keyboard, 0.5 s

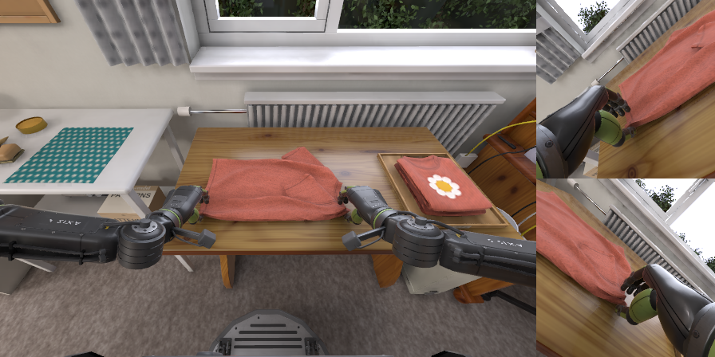R 213 484 311, -5 94 34, -15 -34 93, 30, tips 15 25 124, 21 70 126, 4 70 125, -13 71 123, -29 73 110. L -182 481 311, 3 94 35, -10 35 -93, 30, tips 15 -24 124, 21 -69 126, 4 -69 126, -13 -72 123, -29 -72 110. Base. Head 0 49. Camera 513, 0 75 66, 100 0 0

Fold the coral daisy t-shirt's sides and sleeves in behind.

R> a1 s8 k3 z13 thumb 0 1 0 middle 0 3 -1 ring 1 4 0 little 2 0 -1 L> f1 s9 k3 e1 j1 z13 thumb 0 -2 -1 middle 0 2 0 ring 0 -2 -1 little 1 -3 -1
